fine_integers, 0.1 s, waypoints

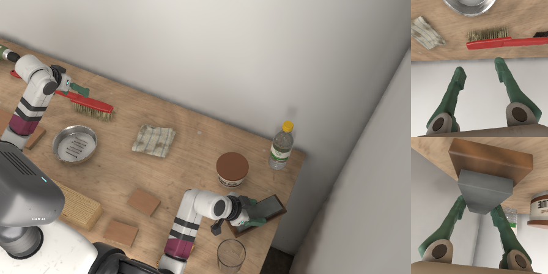R 483 -344 67, 50 -48 -72, 70 72 0, 50. L 564 321 200, 50 -8 -86, -12 98 -16, 60. Camera -79 -420 1213, 53 23 -81, 42 -91 2
48280,-34364,6697,9059,22288,-3667,5045,56382,32064,20027,-2209,26143,-1716,6033

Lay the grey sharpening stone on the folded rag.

48235,-34239,6853,8988,22342,-3558,4096,56293,32156,20036,-2213,26137,-1727,6033
